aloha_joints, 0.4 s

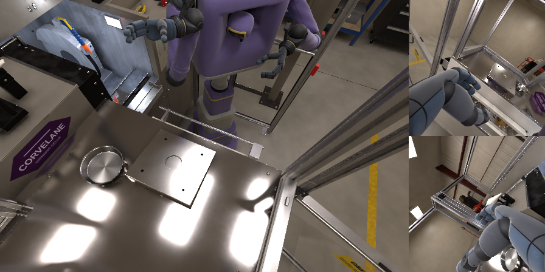R joints 36 19 -1 142 -57 -97 108, 368 -454 1652, 85 -49 17, -49 -87 -5, 83, tips 17 -11 104, 26 92 107, 7 92 107. L joints 44 27 -48 126 48 -61 99, 391 -32 1438, -19 -91 -38, -97 12 21, 44, tips 17 -12 105, 26 -72 106, 7 -72 106. Torso joints 702. Camera 889 -497 2013, -43 20 -88, 36 93 4
[0.766, 0.471, -0.833, 2.199, 0.842, -1.056, 1.724, 0.53, 0.017, -0.012, 0.105, 0.026, -0.072, 0.106, 0.007, -0.072, 0.106, 0.636, 0.333, -0.026, 2.472, -0.989, -1.690, 1.879, 1.00, 0.017, -0.011, 0.104, 0.026, 0.092, 0.107, 0.007, 0.092, 0.107, 0.702]

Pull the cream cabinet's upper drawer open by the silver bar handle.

[0.811, 0.351, -1.017, 2.127, 0.523, -1.158, 1.674, 0.60, 0.017, -0.007, 0.105, 0.026, -0.073, 0.107, 0.007, -0.072, 0.107, 0.636, 0.333, -0.026, 2.473, -0.989, -1.691, 1.878, 1.00, 0.017, -0.011, 0.104, 0.026, 0.092, 0.107, 0.007, 0.092, 0.107, 0.702]
